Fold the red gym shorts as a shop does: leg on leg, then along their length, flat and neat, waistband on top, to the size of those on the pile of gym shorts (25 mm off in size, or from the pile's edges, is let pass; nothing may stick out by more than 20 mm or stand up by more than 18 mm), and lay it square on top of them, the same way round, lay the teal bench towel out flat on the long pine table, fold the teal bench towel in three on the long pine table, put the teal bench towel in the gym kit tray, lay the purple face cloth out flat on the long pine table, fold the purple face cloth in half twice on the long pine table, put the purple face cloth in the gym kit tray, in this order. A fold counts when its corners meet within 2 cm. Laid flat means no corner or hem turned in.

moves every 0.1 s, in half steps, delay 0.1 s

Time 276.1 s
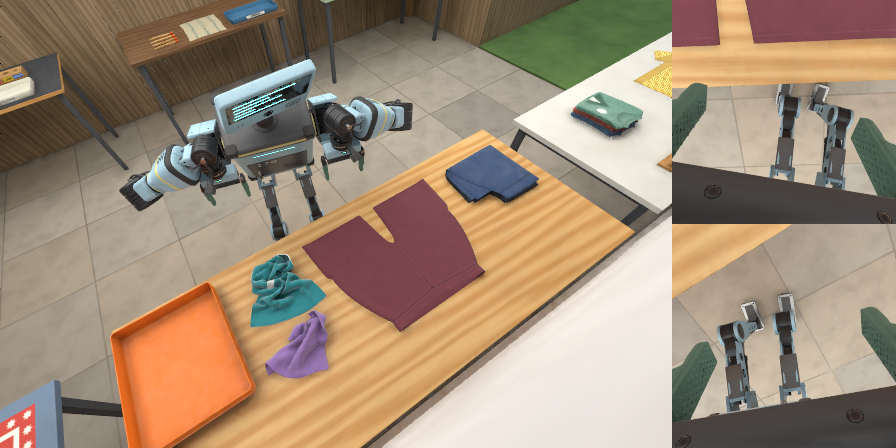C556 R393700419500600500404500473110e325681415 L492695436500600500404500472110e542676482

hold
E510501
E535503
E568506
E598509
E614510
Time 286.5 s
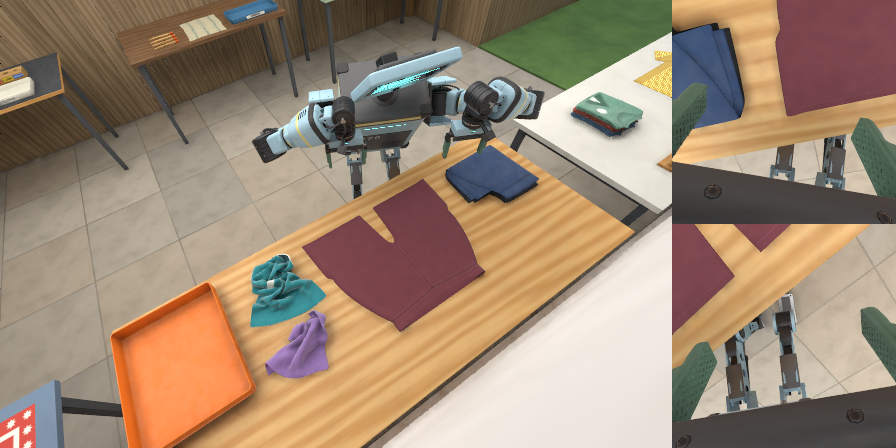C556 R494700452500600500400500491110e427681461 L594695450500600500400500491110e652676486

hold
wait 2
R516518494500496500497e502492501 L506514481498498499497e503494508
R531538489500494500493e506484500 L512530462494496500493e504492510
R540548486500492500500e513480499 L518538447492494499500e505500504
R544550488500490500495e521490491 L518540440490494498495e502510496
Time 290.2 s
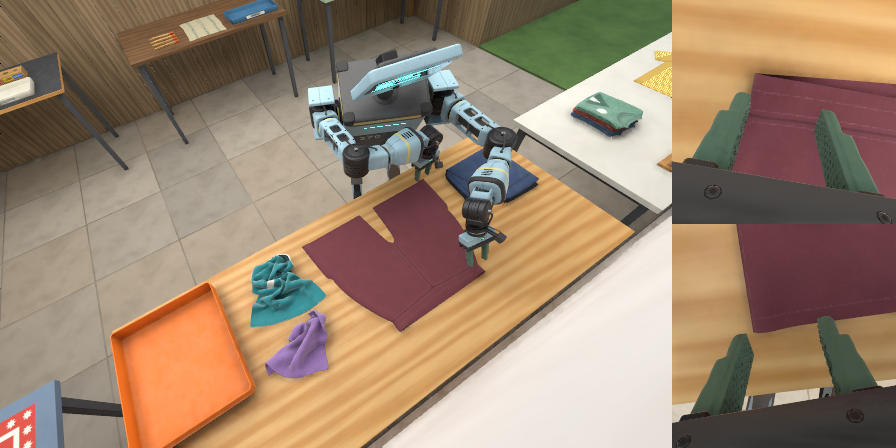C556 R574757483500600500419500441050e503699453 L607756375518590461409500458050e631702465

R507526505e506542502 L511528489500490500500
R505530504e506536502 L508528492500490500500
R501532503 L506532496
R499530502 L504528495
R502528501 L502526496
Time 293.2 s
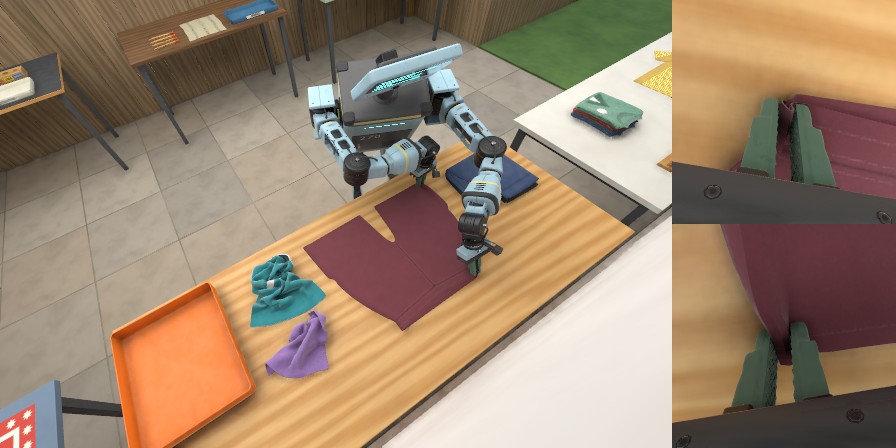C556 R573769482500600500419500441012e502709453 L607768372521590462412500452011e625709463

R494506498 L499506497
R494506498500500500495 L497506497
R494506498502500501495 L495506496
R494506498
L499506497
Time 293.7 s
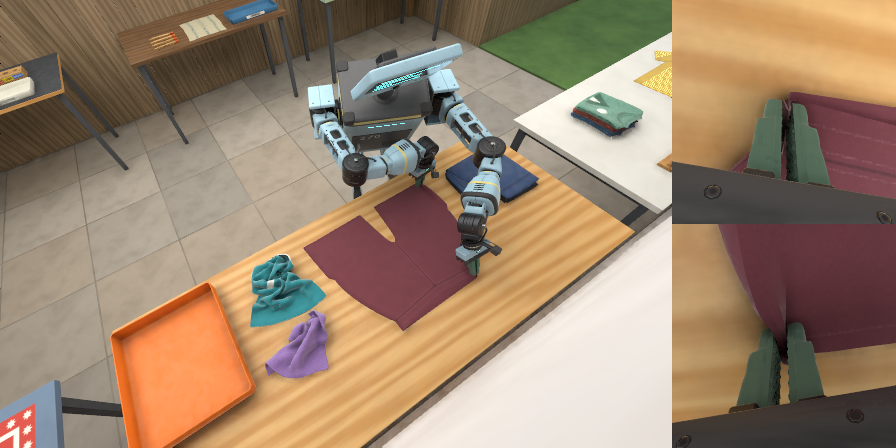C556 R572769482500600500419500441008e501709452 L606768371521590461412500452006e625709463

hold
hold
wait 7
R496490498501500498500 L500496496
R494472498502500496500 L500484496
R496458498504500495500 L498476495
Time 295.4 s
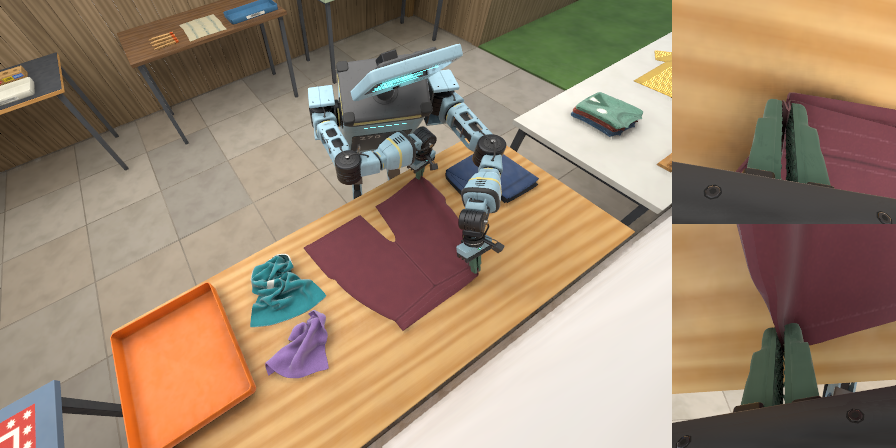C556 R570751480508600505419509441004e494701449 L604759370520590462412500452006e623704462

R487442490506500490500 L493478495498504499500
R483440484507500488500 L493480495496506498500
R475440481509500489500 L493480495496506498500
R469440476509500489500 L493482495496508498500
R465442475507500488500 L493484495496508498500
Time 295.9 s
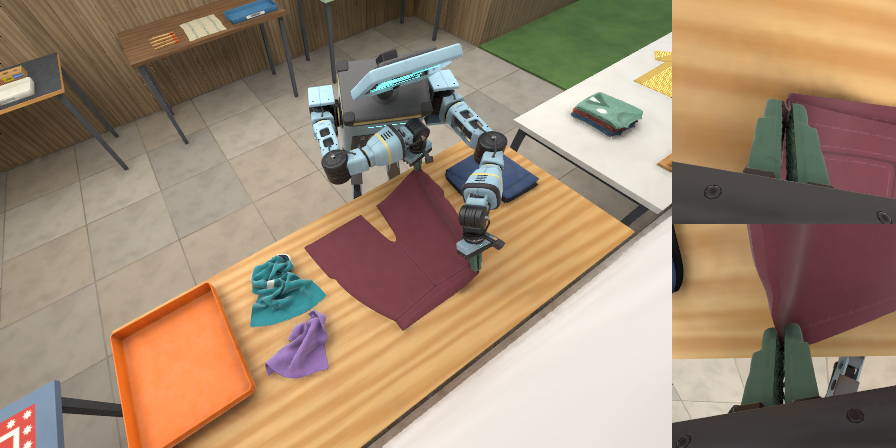C556 R564735476519598511421522443004e482698447 L602754369519589459410500457006e623701462

R462446476507500488500 L496484494496506498500
R463450474509500489500 L494484493496504498500
R465454475509500489500 L493484495498504499500
R465460475508500490500 L491484496
R464462477508502490500 L491484496
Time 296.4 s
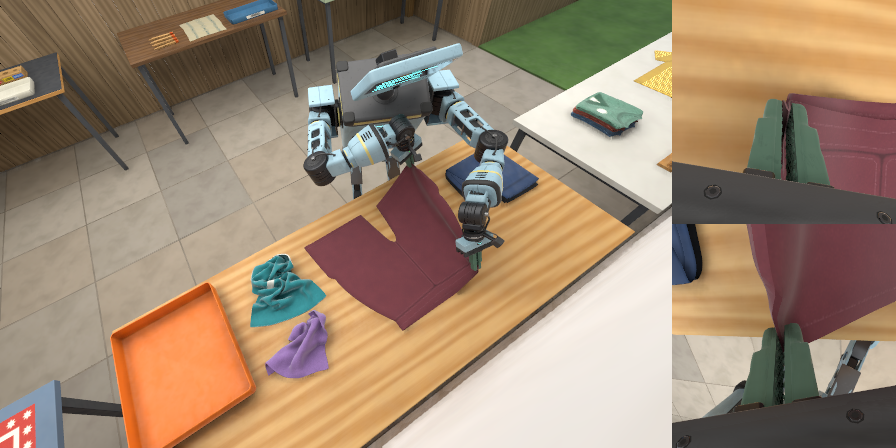C556 R554722469529594518424534444004e468698446 L601749368518588456408499461006e623700462

R463464474508502490500 L489486495
R464468472506502490500 L491488496
R463474474506502490500 L490488498
R464476477506502490500 L492488499
R466478477506502492500e458504507 L491488496
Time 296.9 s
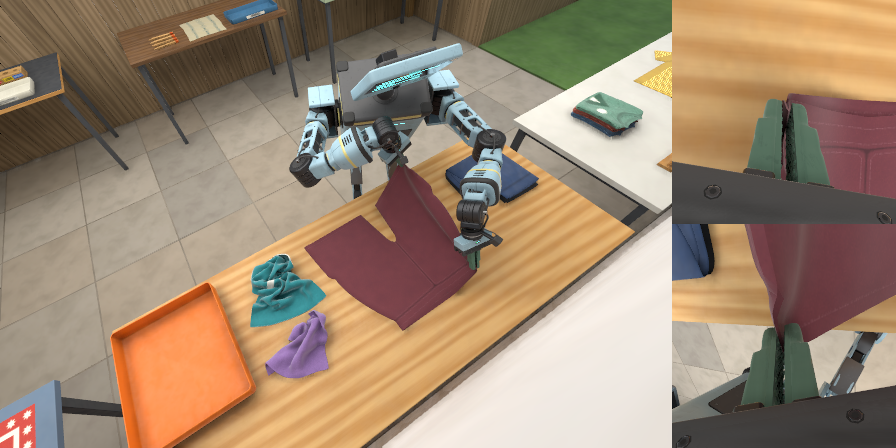C556 R545714462538589523427545448004e455700447 L598746367518588456408500461006e620698461

R470480479505500493500e465498507 L493490497
R480488485503500497500 L494494498
L498496499
hold
hold
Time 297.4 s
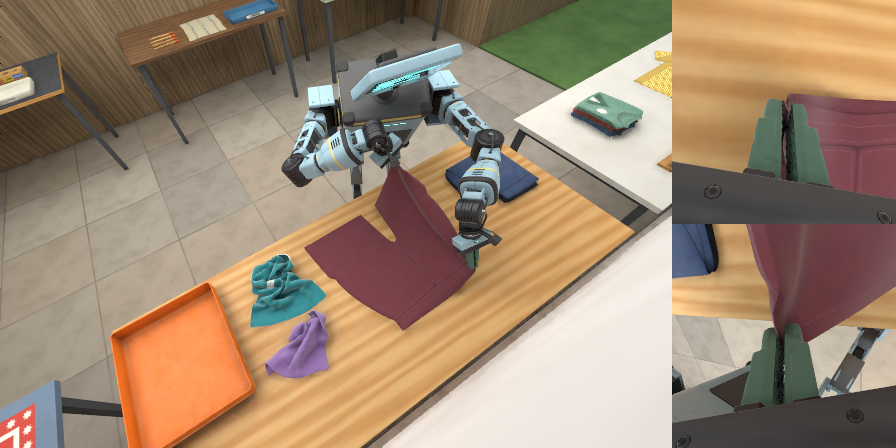C556 R540711459541588525428548450004e450700448 L597744366518588456408499461006e619698461

hold
hold
hold
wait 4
R500488500 L500494500
R499478502 L498488499
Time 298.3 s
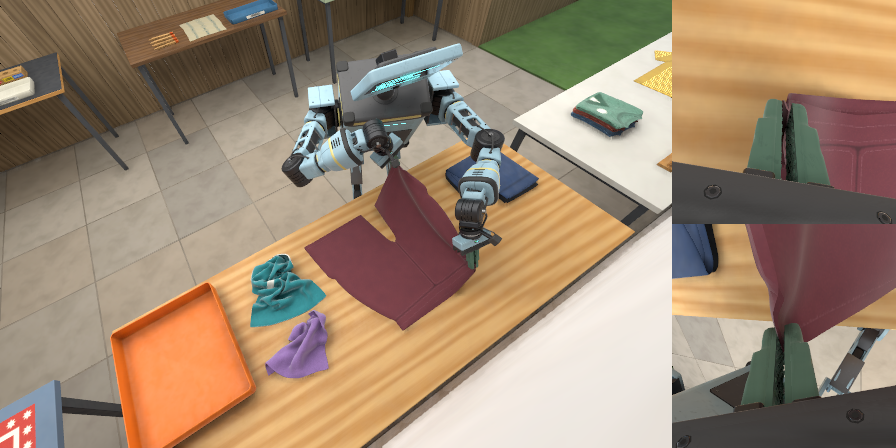C556 R540710459541588525428548450004e450699448 L597744366518588456408500461006e619697461

R499474502 L496486498
R499476502 L496490500
hold
R500494500 L500498500
hold
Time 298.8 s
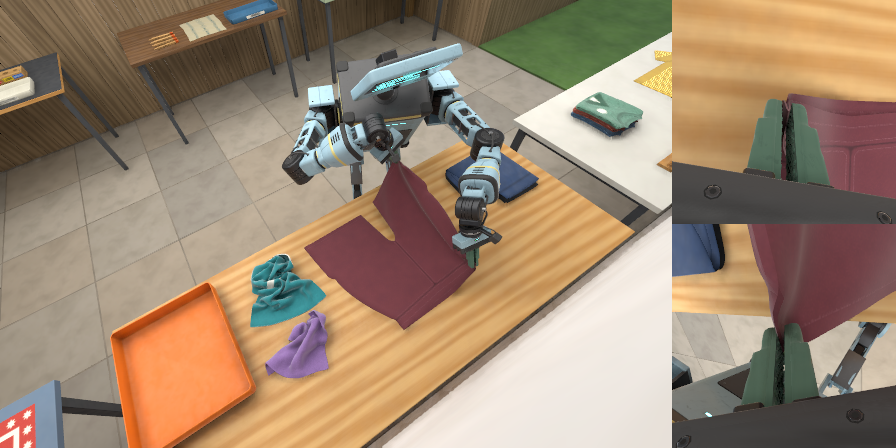C556 R540706459540588525428548450004e451696448 L596742366518588456408499461006e618696461

hold
hold
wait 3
B501499500
B502495500
B505490500
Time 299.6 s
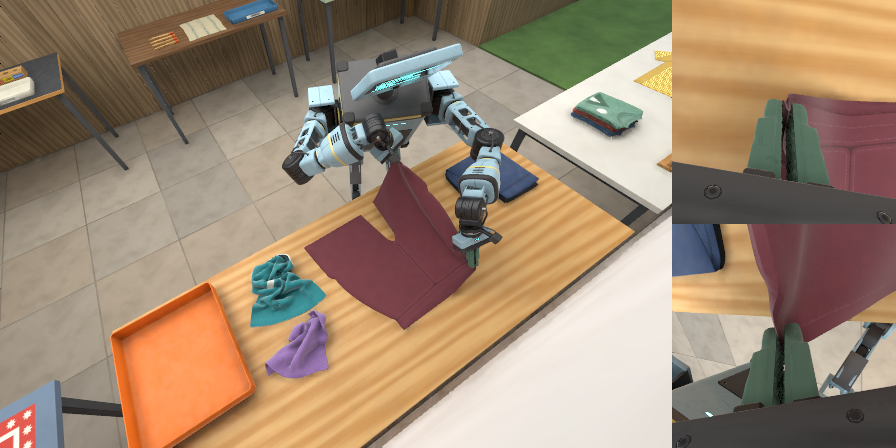C556 R540706459540588525428547450004e451696447 L596741366518588456408499461006e618696460

B508484500
B511478500
B514473500
B516470500
B517467500
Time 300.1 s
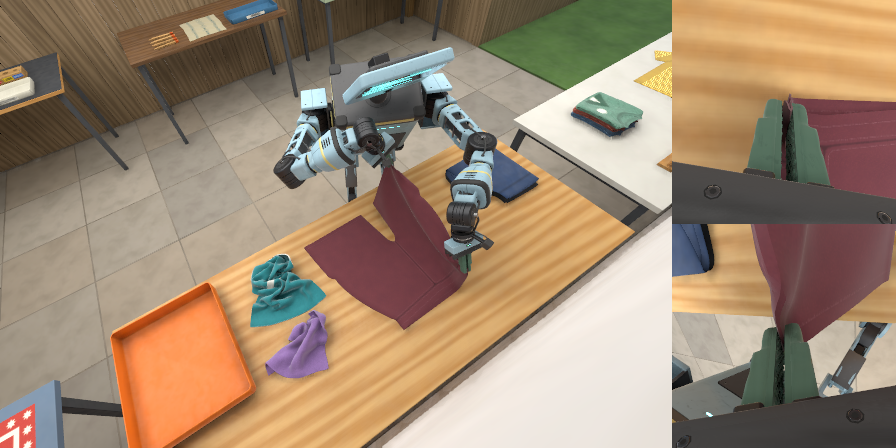C556 R530706452540588525428547450004e439696440 L585741360518588456408499461006e606696453

B518465501
B518464501
B518464500
B517465500
B517468500
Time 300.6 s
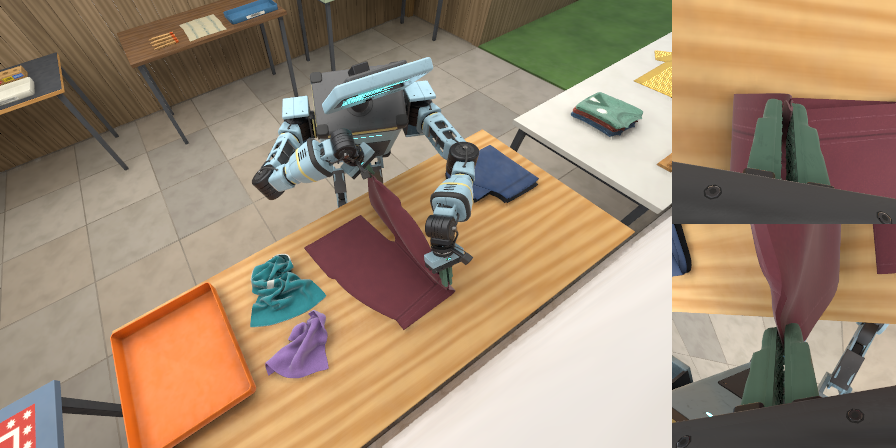C556 R511706441541588525428548450004e421696429 L567742348518588456408499461006e588696442

B515471500
R502500501 B513475500
B510480500
B508485500
B505490500
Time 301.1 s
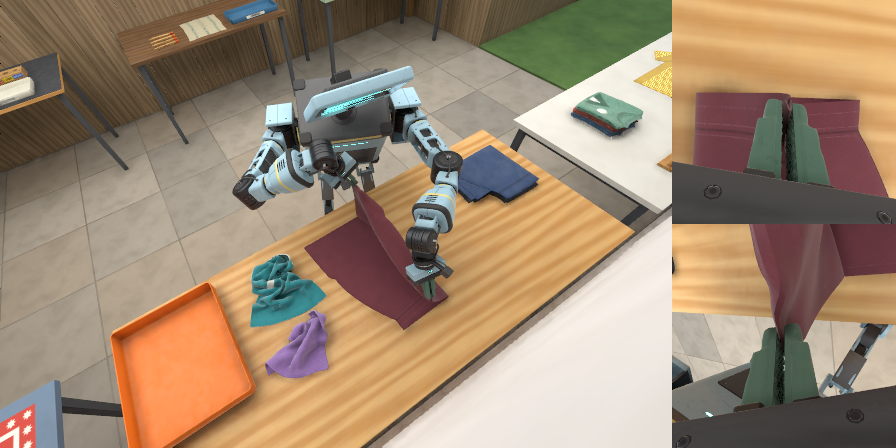C556 R498706432541588525428548450004e409696421 L554742340518588456408500461006e576696434

hold
hold
hold
hold
hold
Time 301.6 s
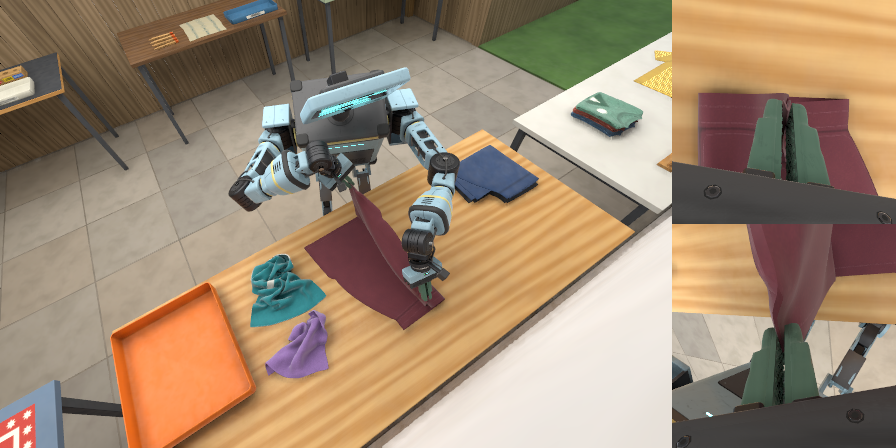C556 R497706432540588525428547450004e408696420 L553741339518588456408499461006e575696433

hold
hold
hold
hold
hold
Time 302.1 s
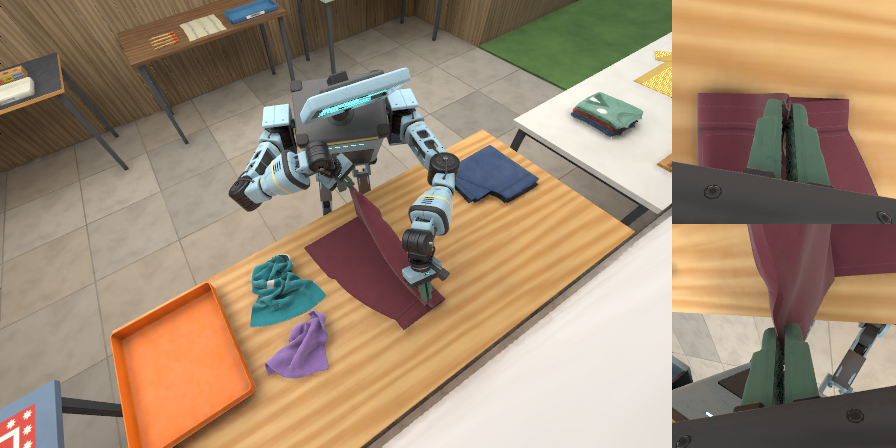C556 R497706432541588525428548450004e408696420 L553742339518588456408499461006e575696433

hold
hold
hold
hold
hold
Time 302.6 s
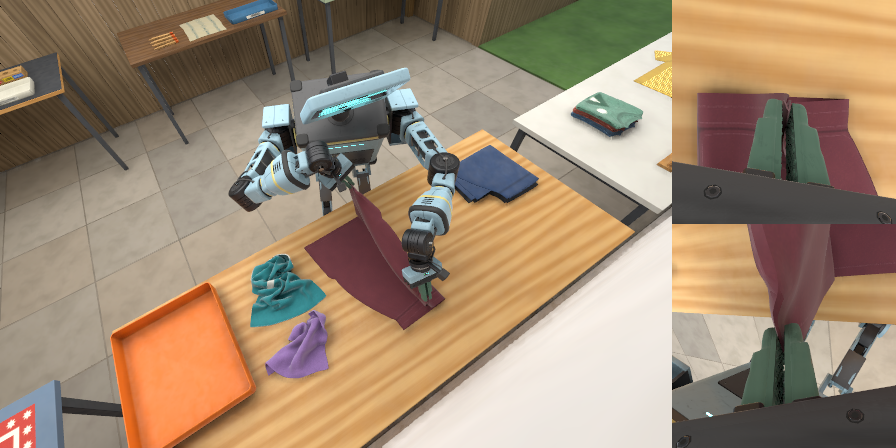C556 R497706432541588525428548450004e408696420 L553742339518588456408499461006e575696433

hold
hold
hold
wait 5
R498500499
R490506494 L498502499499500497500
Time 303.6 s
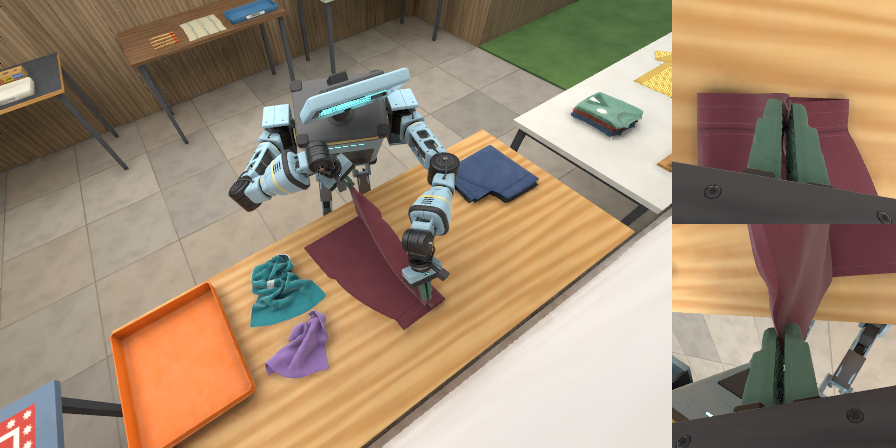C556 R497706432541588525428548450004e408696420 L553742339518588456408499461006e575696433

R478512486503502497500 L495504496497500497500
R470514483 L492506494497500497500
R468516484503502497500 L493506495495500496500
R468520484503502497500 L495506496496500494500
R468524482506504496500 L495506496496502494500
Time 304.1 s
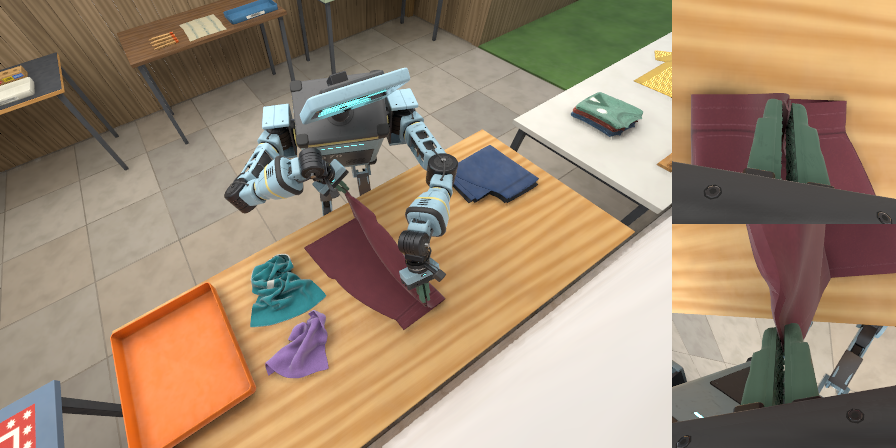C556 R490709428543586526428550452004e400702422 L552743338521586454408501461006e574697433

R467524480506504496500 L492508494496502494500
R463524480505502498500 L492508492496500494500
R463528480503502497500 L490510494495500496500
R464532478503502497500 L490510494495500496500
R462538478 L492514492
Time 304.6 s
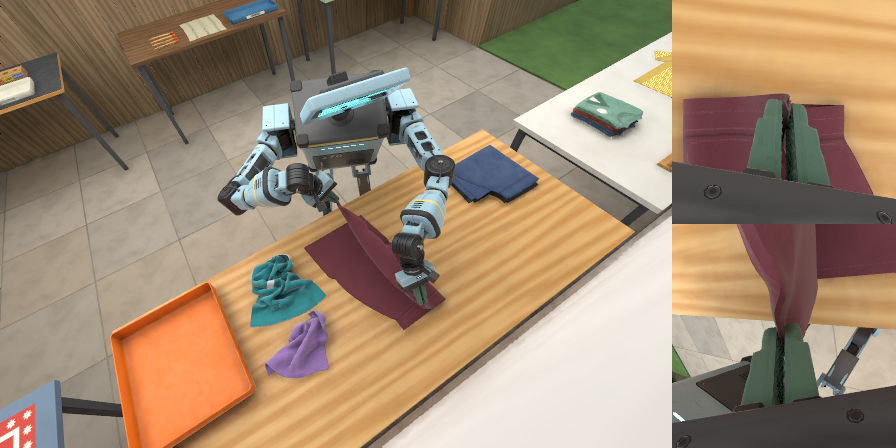C556 R481717423546584529429554456004e390709426 L549745337525583451408504461006e571699432

R459538479 L490516492
R462540478 L490516492
R462540478 L489516491
R464542478 L489516491
R465544481 L489518491
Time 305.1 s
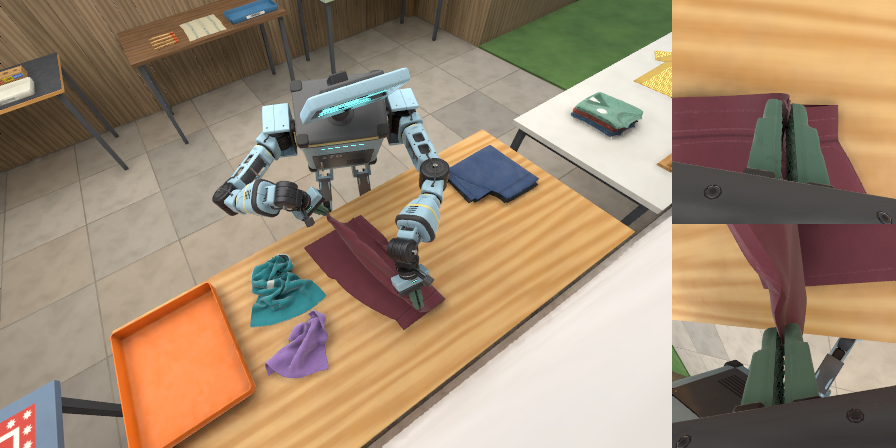C556 R471727416547584529429555456004e382716432 L547749334525583450408505461006e566701431

R466546482503502499500e471518523 L490518492500498494500
R468546482504502495500e470518524 L492518494500496489500
R468546482507502494500 L491516496499496487500
R470546483507504494500 L493516497499496487500
R474546485506504496500 L492516494499496487500
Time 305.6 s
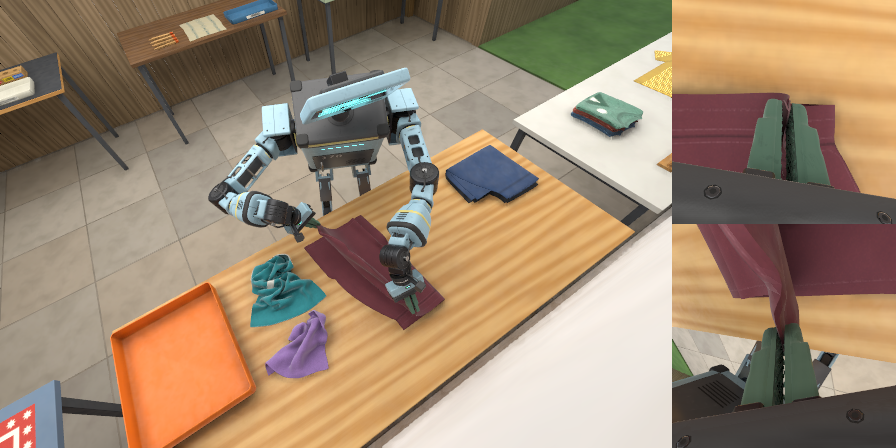C556 R462740412550581531430559459004e375722438 L544754333533581451410512459006e557704430

R475546487504502495500 L493516495499496487500
R479546489504502495500 L493516495500496489500
R483544489 L495516496499498493500
R483542489 L495516496
R484542491 L495516496
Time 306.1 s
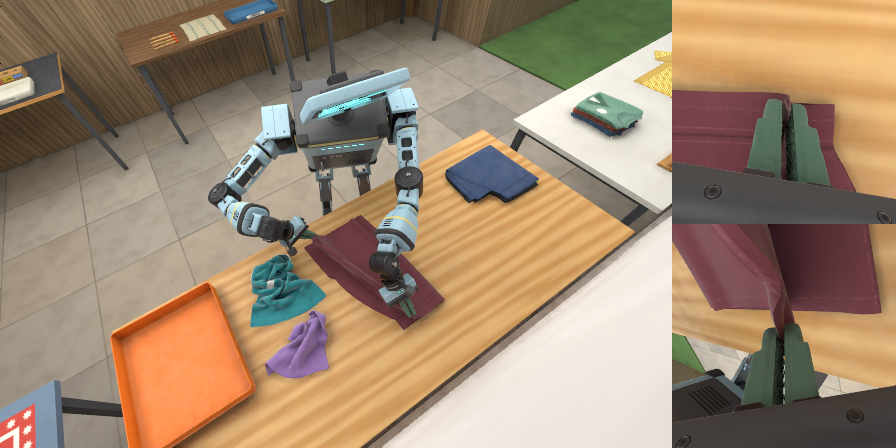C556 R456752408553578533431563463004e372727442 L542758332541577452412519456006e547708430

R486542492 L493516495
R488540493 L493514495
R490536494 L495514496e433516509
R489532495 L496512498e420518514
R493518497 L500514504e444512509
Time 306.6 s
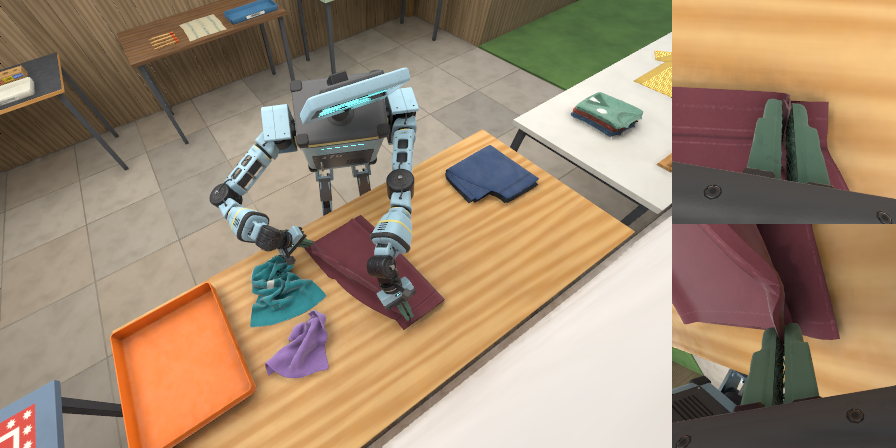C556 R453762406553578533431562463004e372729445 L540762331541578452412519456006e534711432

Le472508504
Le494500500
Le503500497
Le499502497
Le499502497
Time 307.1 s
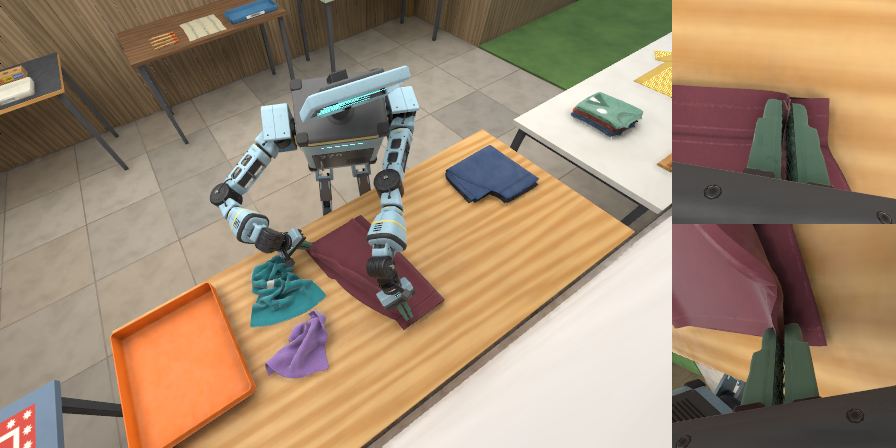C556 R452764406553578533431562463004e372730445 L540763331541577452412519456006e531712433

Le499500497
Le502500496
Le499502497
Le502502496
Le502500496
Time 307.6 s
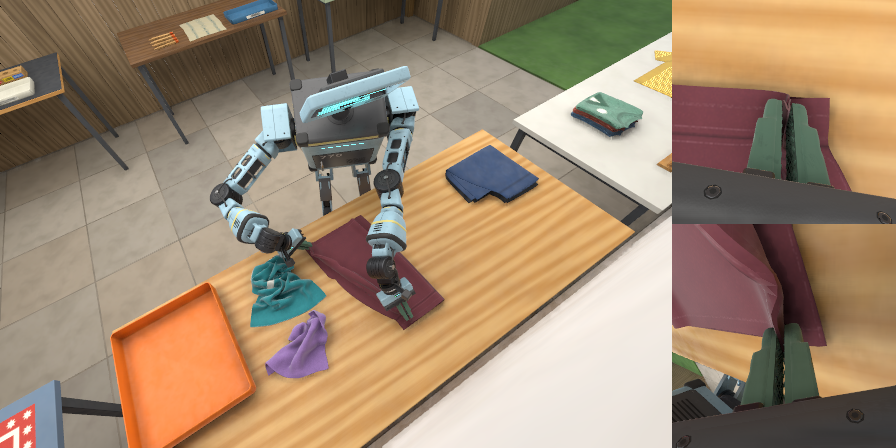C556 R452764406553578533431562463004e372730445 L540763331541577452412519456006e530712433

Le503502497
Le502498496
R500500500 L500500500
hold
hold
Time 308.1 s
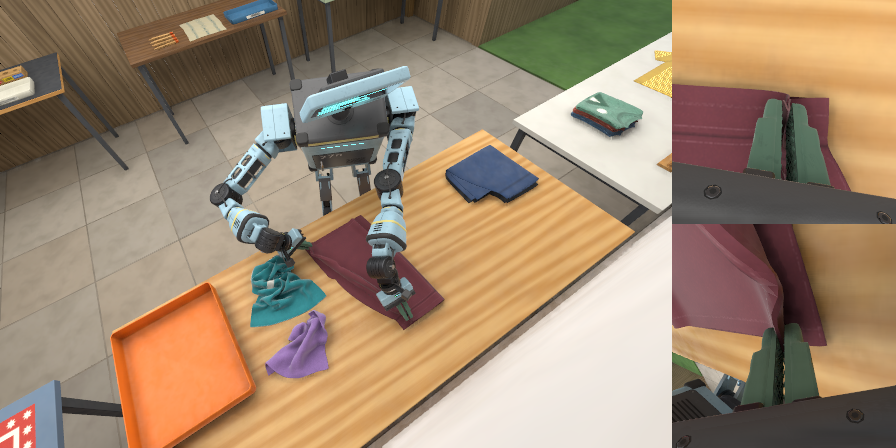C556 R453764406553578533431562463004e372730445 L540763331541577452412519456006e530712433

hold
hold
R503482503 L505494498e540492488
R504464506 L508488501501498498500e570476484
R508454508 L511482505
R511450509 L511484509
